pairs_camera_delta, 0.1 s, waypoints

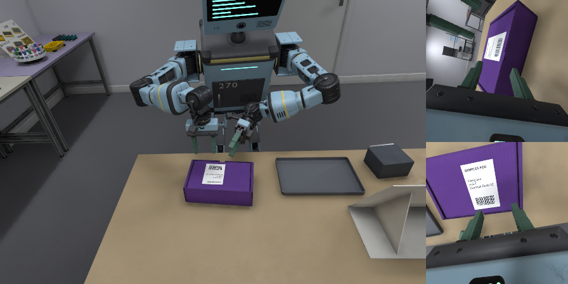R -30 30 1012, 8 85 52, -99 3 10, 55. L 76 31 1088, -49 77 -41, 8 51 86, 55. Base. Camera 782, -6 -80 -60

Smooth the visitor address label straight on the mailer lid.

R: position x=-18 y=-18 z=-10 rotation rx=+0.6 ry=+0.4 rz=+0.4 | L: position x=+50 y=-31 z=-24 rotation rx=+8.7 ry=+2.8 rz=+4.0 | base forward=+0 left=-1 turn_left=+0.0
